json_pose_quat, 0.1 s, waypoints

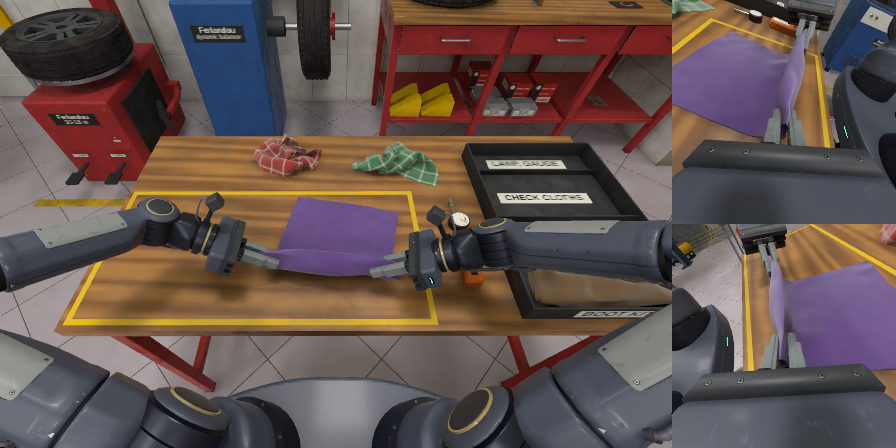R 363 -82 64, 6 87 -49, 96 -18 -20, 11. L 384 131 63, -5 -87 -49, -98 -6 20, 9. Base. Head 0 52. Camera 47 0 616, 61 0 -79, 0 -100 0
{"right": {"position": [0.363, -0.082, 0.064], "rotation": [0.384, -0.696, -0.512, -0.326], "gripper": 0.011}, "left": {"position": [0.384, 0.131, 0.063], "rotation": [0.404, 0.661, -0.556, 0.302], "gripper": 0.009}, "base": [0.000, 0.000, 0.000], "head": [0.001, 0.909]}

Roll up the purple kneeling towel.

{"right": {"position": [0.364, -0.083, 0.074], "rotation": [0.428, -0.720, -0.450, -0.309], "gripper": 0.006}, "left": {"position": [0.386, 0.132, 0.072], "rotation": [0.449, 0.686, -0.502, 0.277], "gripper": 0.004}, "head": [0.015, 0.906]}
